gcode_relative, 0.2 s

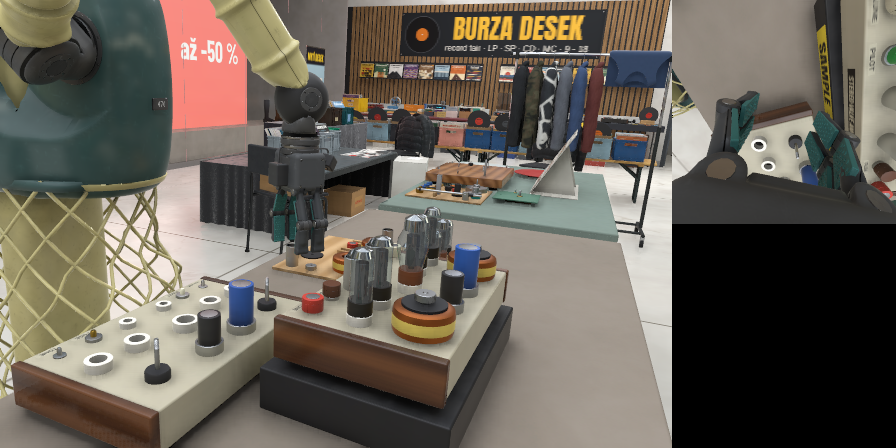R 658 -310 159, 0 -1 -100, 74 -67 0, 72. Base. Camera 941 -1129 409, -25 94 -25, 96 27 4

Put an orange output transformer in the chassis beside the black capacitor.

G91 G1 X6.5 Y47.9 Z-4.6 A0.1 B0.0 C-1.8 S73.8
